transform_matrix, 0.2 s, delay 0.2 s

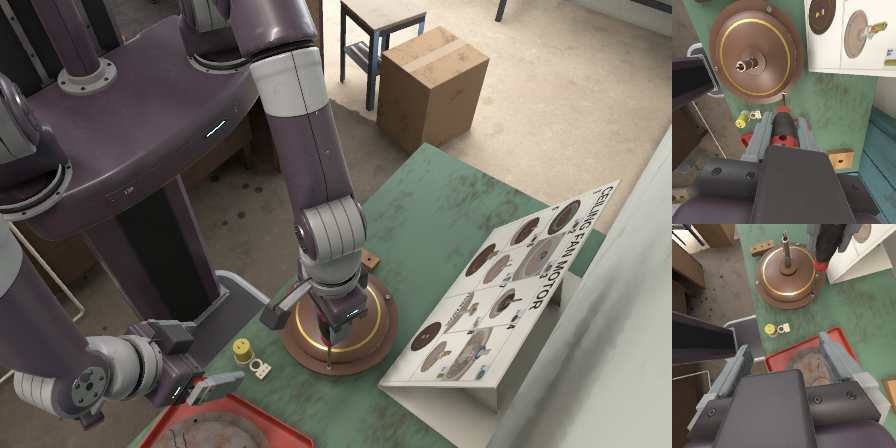R 373 -179 205, 4 58 -82, 100 -7 0, 94. L 471 -35 204, 0 0 -100, 94 -34 0, 33. Base. Camera 679 -282 865, -38 47 -80, 78 63 0
right matrix: 0.059 0.998 0.038 0.373 0.815 -0.069 0.575 -0.179 0.576 -0.003 -0.817 0.205; gripper: 0.094
left matrix: 0.337 0.942 0.003 0.471 0.942 -0.337 -0.005 -0.035 -0.003 0.004 -1.000 0.204; gripper: 0.033
base: 0.000 0.000 0.000

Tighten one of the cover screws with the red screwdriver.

right matrix: 0.058 0.998 0.038 0.373 0.816 -0.070 0.574 -0.179 0.575 -0.003 -0.818 0.205
left matrix: 0.237 0.972 0.002 0.471 0.972 -0.237 -0.003 -0.034 -0.003 0.003 -1.000 0.199; gripper: 0.023
